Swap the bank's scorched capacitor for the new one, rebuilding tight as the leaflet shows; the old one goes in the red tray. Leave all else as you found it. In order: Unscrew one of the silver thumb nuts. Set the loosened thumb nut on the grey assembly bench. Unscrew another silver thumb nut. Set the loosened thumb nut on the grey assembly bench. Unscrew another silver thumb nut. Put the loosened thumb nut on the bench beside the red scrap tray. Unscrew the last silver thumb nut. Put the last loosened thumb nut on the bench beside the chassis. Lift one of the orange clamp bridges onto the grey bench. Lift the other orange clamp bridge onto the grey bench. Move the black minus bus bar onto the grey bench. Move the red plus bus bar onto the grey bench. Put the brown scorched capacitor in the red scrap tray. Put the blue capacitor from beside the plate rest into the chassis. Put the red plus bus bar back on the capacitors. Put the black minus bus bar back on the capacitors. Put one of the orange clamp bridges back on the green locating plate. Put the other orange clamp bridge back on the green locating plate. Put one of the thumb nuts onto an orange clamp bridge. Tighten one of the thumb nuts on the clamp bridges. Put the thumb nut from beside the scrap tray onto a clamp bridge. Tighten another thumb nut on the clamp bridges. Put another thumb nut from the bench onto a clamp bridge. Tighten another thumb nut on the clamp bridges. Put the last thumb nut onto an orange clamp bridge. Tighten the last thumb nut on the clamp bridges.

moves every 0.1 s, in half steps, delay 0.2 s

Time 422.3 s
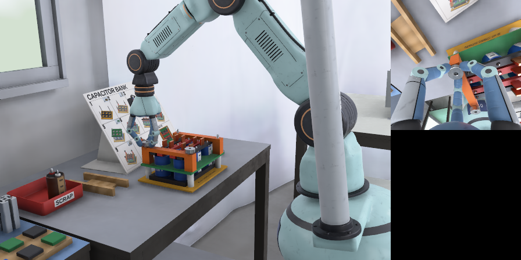C516 R460598549499600499599501510023t500481645i519506646m486514645e523492507

Rm521477483
hold
Ri469493482
hold
hold
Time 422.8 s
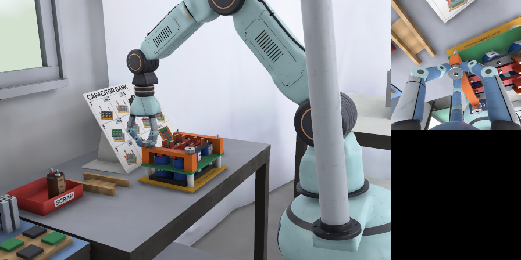C516 R461597549499600499600501509023t500480645i518507646m485512645e523492507

Rt500511495i484495493m513489493
Rt500499500i500499500m501500500
R501498498t500498500i502500500m499501500
Rt500496500i503501500m497501500
Rt500494500i506504500m493502500
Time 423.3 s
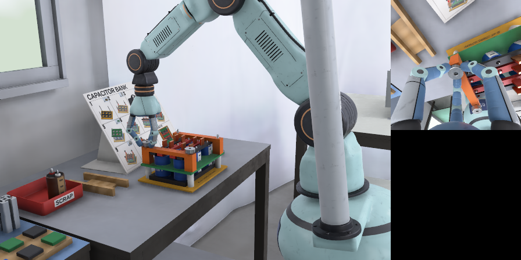C516 R461597549500600499600501509026t500479646i519508646m484513646e523492507

R500500500t500493500i506506500m492501500
Rt500496500i504505500m494501500
Rt500498500i501503500
hold
Rt500500501
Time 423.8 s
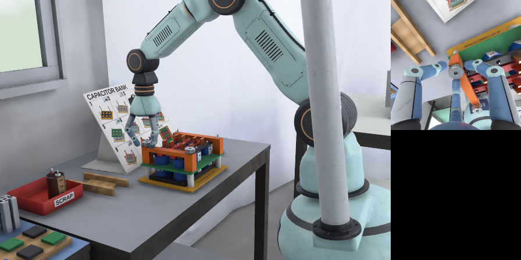C516 R461597549499600499600501509041t500471646i525514646m476515646e524492507

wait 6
R500502500
hold
hold
Rm500499501
R500496500
R500482500m499499501
R501466503
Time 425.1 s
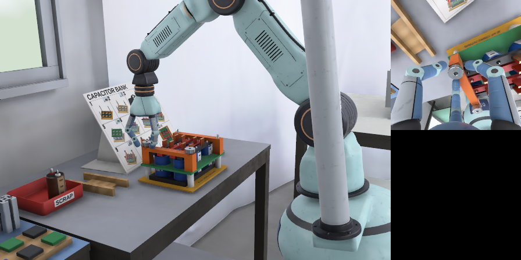C516 R461597549500600499600501509041t500471647i525514646m475515646e523492507

R508450513502492501500
R517444529500482500500
R531466556500464500500
R544492579500442500500
R554510593502418501500
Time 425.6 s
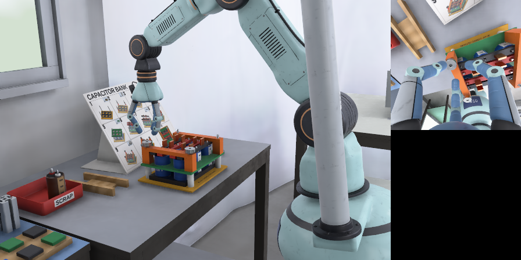C516 R463586553499600500598501519041t500471647i525514646m475514647e527489506

R560518600502402501500
R561520603503396499500
R560518604503394499500
R560518604502392501500
R559520602502392501500
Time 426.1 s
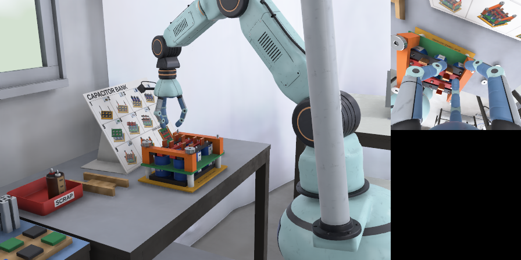C516 R478589580500600500550501587041t500471647i525514646m475514647e530493518

R561522603502392501500
R561528603502392501500
R556546594502394501500
R548564581504400501500
R534582559504422499500
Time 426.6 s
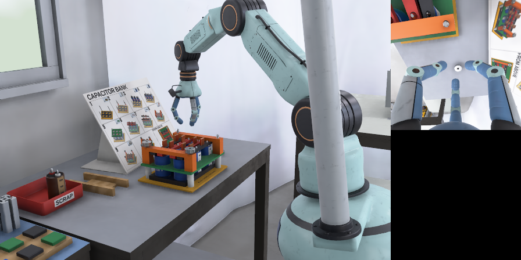C516 R494596609499600499453501588041t500471647i525514646m475514647e533505535

R521588535503448499500
R509572516502472501500
R502548505502488501500
R500524500
hold
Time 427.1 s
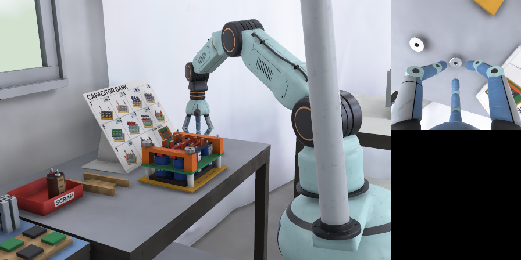C516 R501616621499600499414500551041t500471647i525514646m475514647e534520548

hold
hold
R499514497
R499530497
R500536500
R502532501
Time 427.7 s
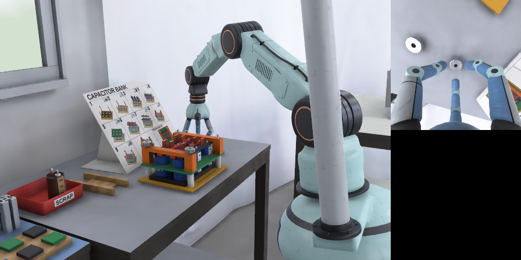C516 R501619621500600500414500551041t500471647i525514646m475514647e534522548

R500518500
R500506500
hold
Rt500505500i496498501m506498500
hold
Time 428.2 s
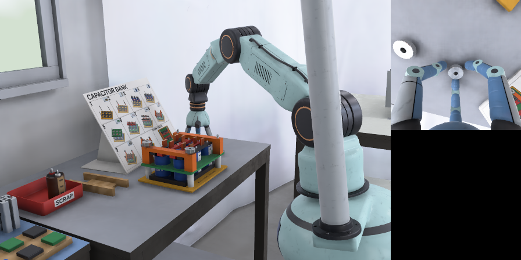C516 R501626621500600500414500551041t500471647i525514646m475514647e533525550

Rt500505500i496498500m506497499
Rt500505500i495497500m506497500
Rt500505500i495497500m505497500
Rt500505500i495497500m505497500
Rt500501499i498499499m502499499
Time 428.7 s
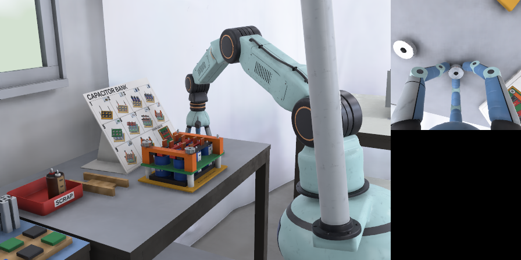C516 R501626621500600500414500551028t500478647i520511647m482511647e533525550

Rt500509496i488493494m512493494
Rt500517491i479488487m521487486
Rt500522488i473485482m527484481
Rm526485482
Rt500521489m526485483
hold
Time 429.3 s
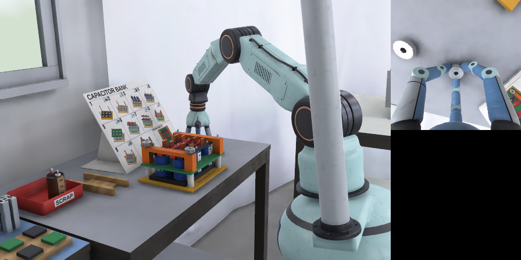C516 R501626621500600500414500551023t500481646i517510646m484509646e533525550

hold
R500484500
R498466499500494500500
R497446497500472500500
R496434494500446500500
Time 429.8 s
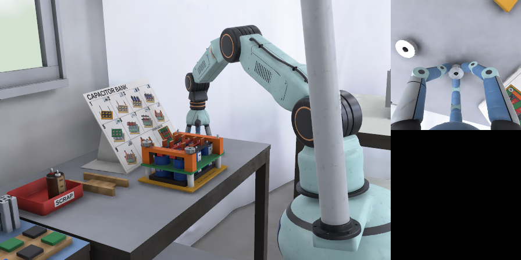C516 R501623621500600500413500550022t500481646i517510646m484510646e533525549

R494434487500424500500
R490438481500408500500
R485442476500402500500
R483446471500400500500
R479452465500400500500
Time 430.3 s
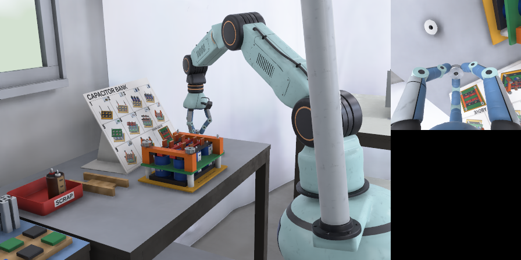C516 R499606617500600500401500487022t500481646i517510646m484510646e534515544

R476460460500402500500
R474466455500400500500
R471472449500398500500
R468478446500400500500
R468484446500404500500
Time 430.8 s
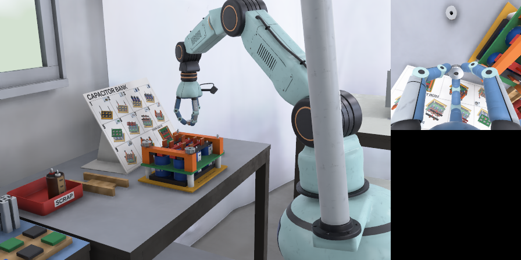C516 R493595606500600500454500411022t500481646i517510646m484510646e534505536

R468488446500414500500
R468492446500428500500
R474494455500454500500
R482494466500480500500
R492498482
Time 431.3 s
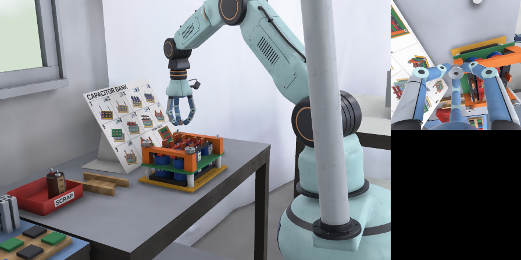C516 R485591591500600500531500405022t500481646i517510646m484510646e532498526

hold
hold
R500506500500494500500
R501512498500486500500
R501516498
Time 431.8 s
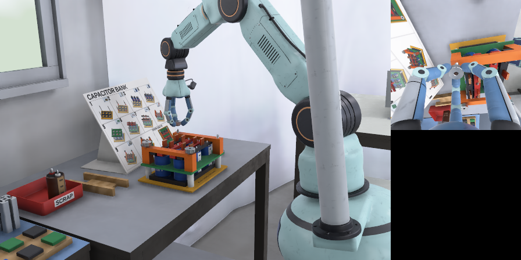C516 R483591588500600500536500407022t500481646i517510646m484510646e531496523

R501518498
R500516500
R500512500
R500508500
hold
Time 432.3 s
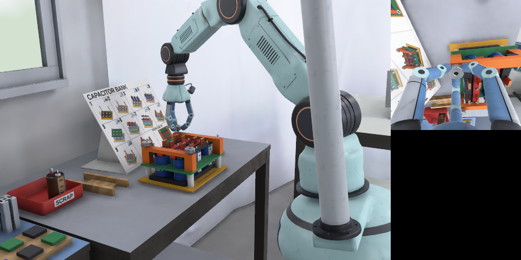C516 R483596588500600500541500409022t500481646i517510646m484510646e530497524

R500500500
hold
R500500500500508500500
R500500500500548500500
R500500500500594500500
R500500500500614500500m525483483
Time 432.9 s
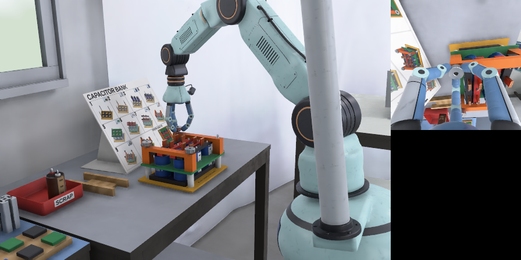C516 R483596587500600500539500408022t500481646i517510646m484510646e530498524

R500500500500616500500
R500500500500618500500
R500500500500616500500
R500500500500618500500
R500500500500618500500
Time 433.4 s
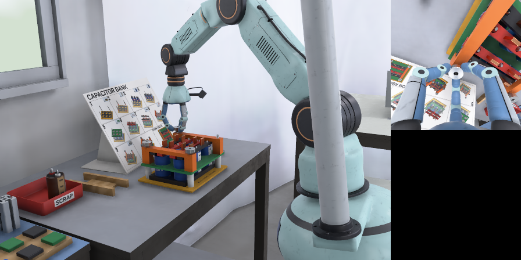C516 R483596588500600500442500419022t500481646i517510646m484509646e530497524

R498500499499618502500
R498500499499616502500
R498500499498620499500
R498500499498618499500
R498500499500618500500
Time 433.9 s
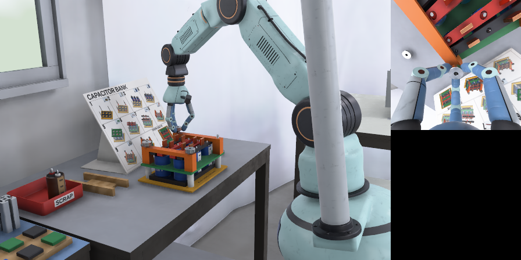C516 R483596588500600500401500517022t500481646i517510646m484509646e530497524

R498500499500618500500
R498500499500618500500
R498500499500618500500
R498500499500616500500
R498500499500616500500
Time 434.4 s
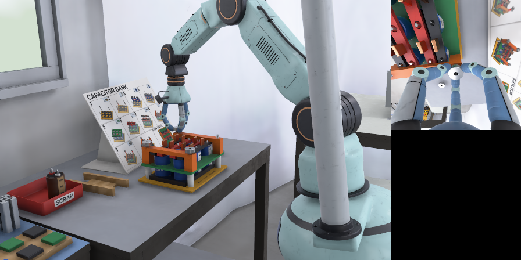C516 R483596587501600500473500596022t500481646i517510646m483509646e530498524

R498500499500618500500
R497500501500618500500
R499500502500618500500
R500500500500618500500i476485484m526485482
R500500500500618500500
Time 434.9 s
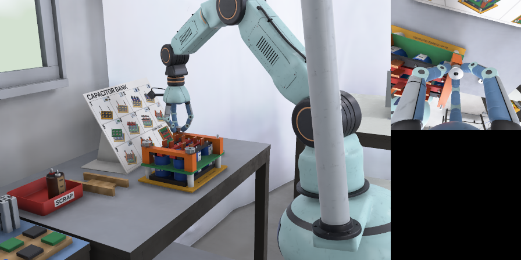C516 R483596587501600500575500566022t500481646i517510646m483509646e530498525

R500502500500620500500t500516493i481488489m520488488
R499502502500620500500t500505498i493496497m507495497
R499500502500610500500t500499500i500501500m499500500
R499502502501568498500t500497500i502502500m497501500
R500502500t500495500i503503500m496502500
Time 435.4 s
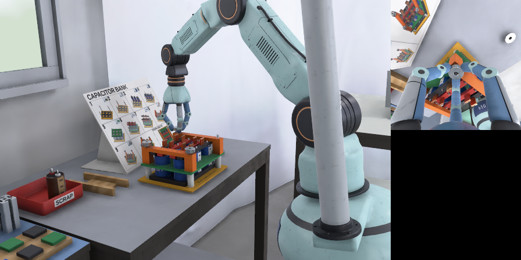C516 R483596587500600499592500461023t500480646i518510646m483510646e530498525

R500502500500502500500t500494500i505503500m494502500
R500500500t500496500i504502500m495502500
R500500500500492500500i502501500m497501500
R498500499500450500500
R498500499500406500500
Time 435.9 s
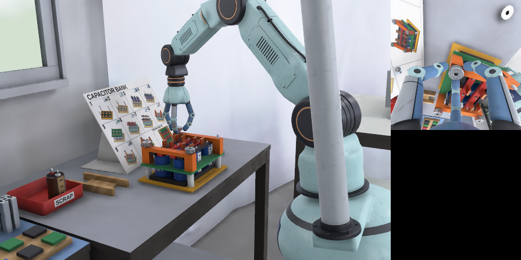C516 R483597588500600500576500435036t500474646i523513646m477513647e530498525

R500498500500388500500
R500498500500382500500
R500500500499384502500
R500500500499384502500
R500500500500382500500
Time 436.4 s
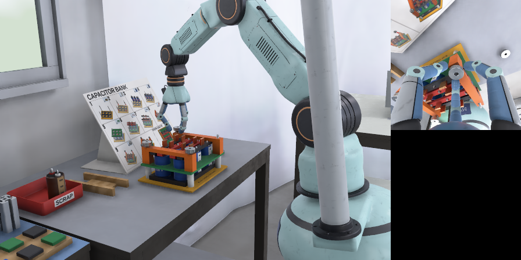C516 R483596588501600500599499512037t500473646i523513646m476513647e530498525

R500500500500382500500
R501500498500384500500
R500500500500382500500
R500500500499382502500
R500500500499382502500
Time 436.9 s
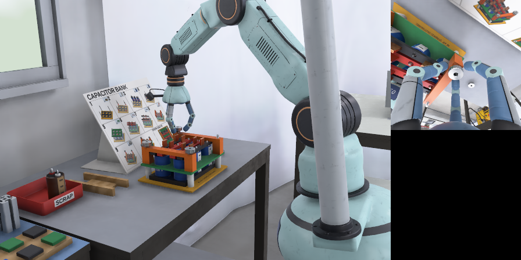C516 R483596587501600500533500595037t500473646i523513646m476513647e530498524

R500498500500382500500
R500498500500382500500
R500500500500382500500
R500500500500384500500
R500500500500384500500
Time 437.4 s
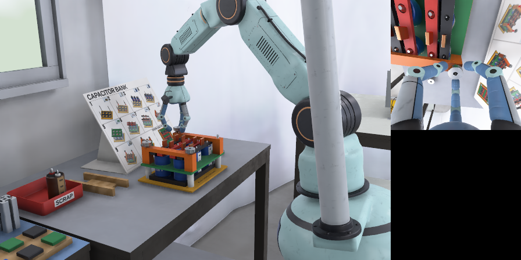C516 R483596587500600500429501570037t500473646i523513646m476513647e530498524

R500500500500384500500
R500500500500382500500
R500500500502384501500
R501500498502382501500
R501498498500380500500
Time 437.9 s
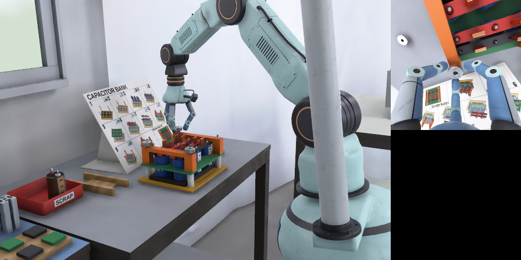C516 R483596587501600500406501466037t500473646i523513646m476513647e530498524

R498498499500382500500
R499500502500384500500t500504500i496498500m505498500
R500500500500382500500
R500500500500392500500t500504500m505498500
R500500500500432500500t500504500i496498500m505497500
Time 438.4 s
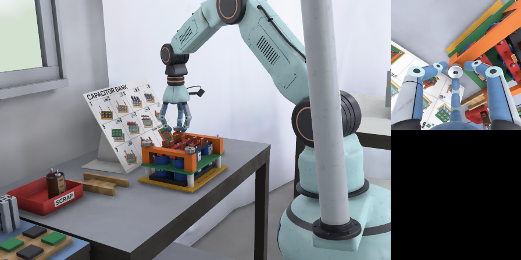C516 R483596587500600500490500400036t500474646i522513646m477513647e530497524

R500500500500476500500t500504500i496497500m505497500
Rt500499500i501500500m505497500
Rt500504498i495496497m505497497
R500500500500508500500t500512495i485491492m515491491
R500500500500550500500t500516493i480488489m519489488
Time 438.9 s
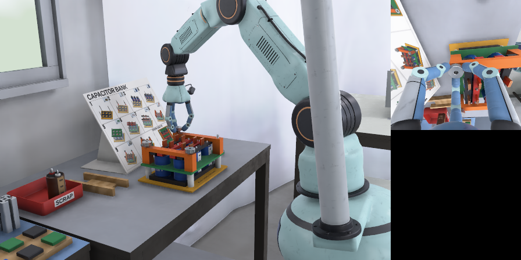C516 R483596587500600500541500409026t500478647i519512647m483510648e530497524

R500500500500594500500i481489490
R500500500500614500500t500515493i480489489m519489489
R500500500500618500500t500518491i478488487m521488486
R501500498500618500500t500520490i476487485m523486484
R501500498500616500500t500521489i475486484m524485483
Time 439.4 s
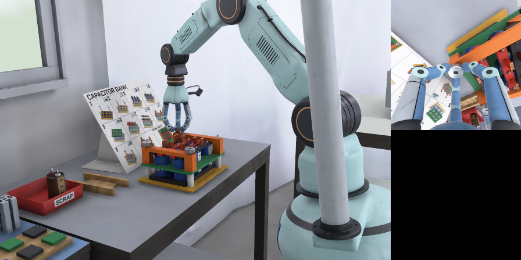C516 R483596587500600500483500401023t500480646i518510646m484509646e530497524

R501500498498618499500
R501500498498620499500i476486485m525486484
R501500498500618500500
R499498497500618500500
R499498497498620499500
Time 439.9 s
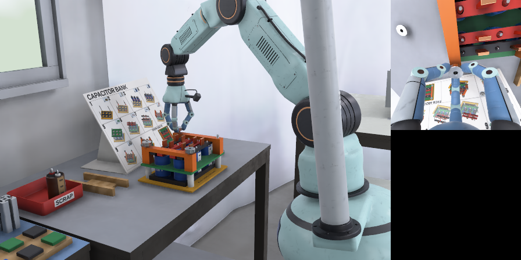C516 R483596588501600500404500473022t500480646i517510646m484509646e530498524

R499500497498620499500
R499500496500618500500
R499500496500618500500
R497500497500618500500
R497500497500616500500
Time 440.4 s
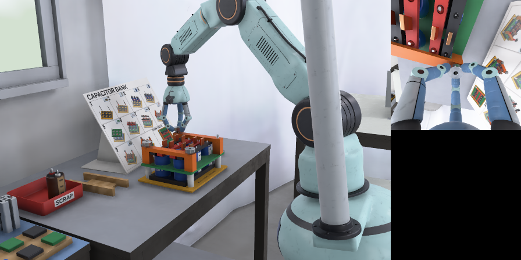C516 R483596588501600500434501575022t500480646i517510646m484509646e530498524

R497498497500618500500
R496500499500618500500
R496500499500618500500
R496498499499618502500
R496500499500616500500
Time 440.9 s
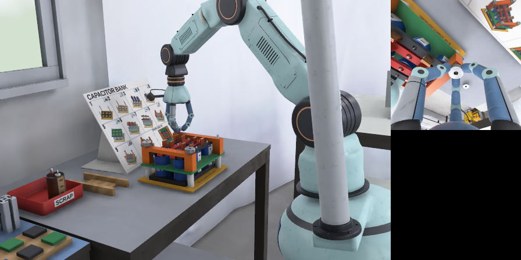C516 R483596587501600500539500592022t500481646i517511646m484509646e530498524

R498500499500616500500
R498500499500618500500
R498500499500618500500t500515493i481488489m520488488
R498500499500616500500t500505498i493496497m507496497
R498500499500608500500t500499500i500501500m499500500
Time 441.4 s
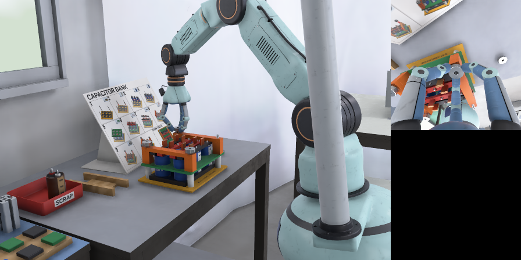C516 R483596587500600499600500504022t500481646i517511646m484510646e530498524

R498500499500568500500t500497500i502502500m497501500
Rt500496500i503503500m495502500
R500500500
hold
R500500500500492500500t500499500i501500500m497502500
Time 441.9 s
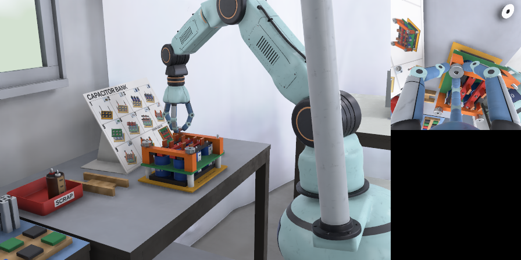C516 R483596587500600500576500435029t500477646i520512646m482511646e530497524

R500500500500450500500t500498500i501500500
R500500500500406500500m498501500
R500500500502388501500i501500500
R500500500502384501500
R500500500500382500500
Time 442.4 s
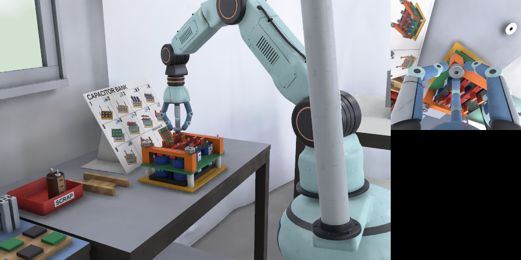C516 R483596587500600499594500467036t500474646i522514646m477513647e530498524

R500500500500384500500
R500500500500382500500
R500500500500382500500
R500500500499382502500
R500500500499384502500
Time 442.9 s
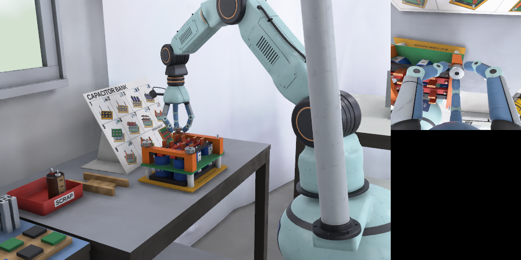C516 R483596587500600500571500570037t500474646i523514646m477513647e530497524

R500500500500382500500
R500500500500382500500
R500500500500382500500
R499500502502382501500
R500500500500382500500
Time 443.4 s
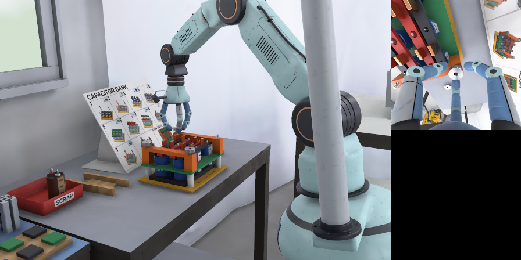C516 R483596587500600499467501594037t500474646i523514646m477513647e530498524

R500500500500380500500
R500500500500380500500
R500500500500384500500
R500500500500384500500
R500500500500382500500
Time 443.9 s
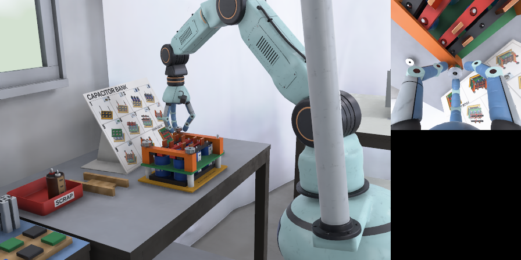C516 R483596587500600500400500510037t500474646i523514646m477513647e530498524

R500500500500384500500
R500500500499384502500
R500500500499382502500
R500500500502382501500t500504500i496497500m504497500
R500500500502382501500
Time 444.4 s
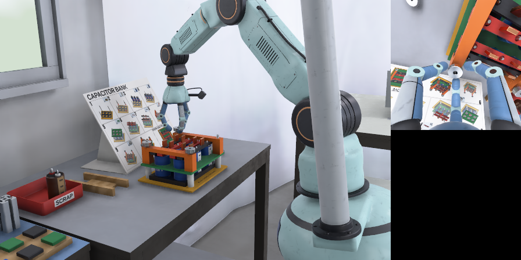C516 R483596587500600499447500415037t500474646i523514646m477513647e530498525

R500500500500392500500m504497500
R500500500500430500500t500504501i496498500m505498500
Ri501500500m505498500
Rt500499500i501500500m505498500
Rt500504498i494496498m505497498
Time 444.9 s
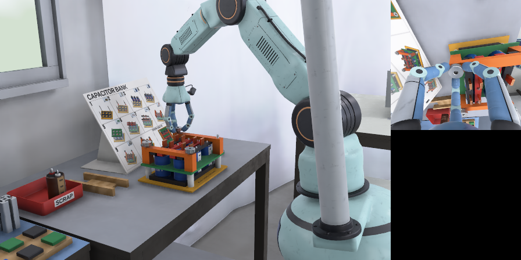C516 R483596587500600500540500408028t500478646i519512647m481510647e530498524

R500500500500508500500t500511495i486491494m512493493
R500500500500550500500t500515494i482489491m516491490
R500500500500594500500t500516493i481489489m518489489
R500500500500614500500t500517492i479489488m518488488
R502500501500618500500t500519491i477488487m520487487
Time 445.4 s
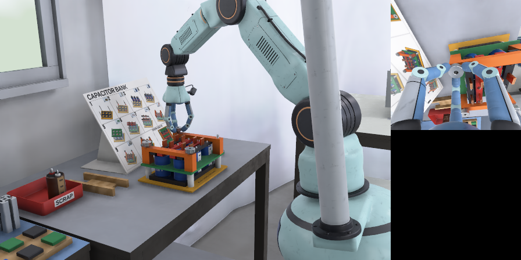C516 R483596587500600500526500403023t500480646i519510646m485509646e530498524

R501500498500618500500t500521490i475487485m523486485
R501500498498618499500t500521489i475486484m524485483
R501500498498620499500
R501500498498618499500
R501500498500618500500
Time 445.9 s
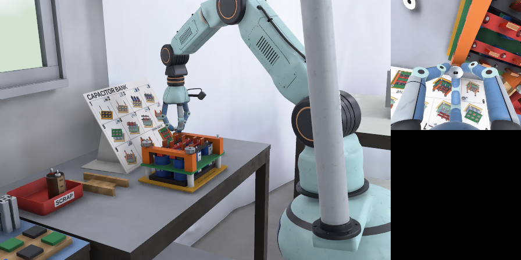C516 R483596588500600500425500434022t500480646i517510646m484508646e530498524

R499500496500618500500
R499498496498618499500
R499500497498618499500
R499500497500618500500
R497498497500618500500t500521489i477484485
